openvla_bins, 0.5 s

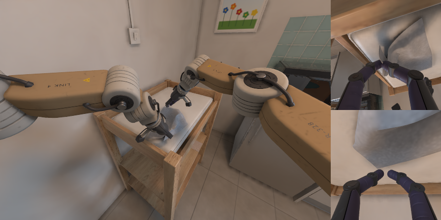R 27 -32 661, -37 45 81, -75 37 -55, 6, tips 0 -12 146, 0 10 147. L 4 99 482, 30 45 84, -68 -52 52, 0, tips 0 0 142, 0 -11 148. Head -10 33. Camera 1305, 0 -84 -55

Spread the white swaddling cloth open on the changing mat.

97 166 74 116 83 81 13 128 128 128 128 128 128 128 128 128 128 128 128 0 128 128 128 128 128 128 128 128
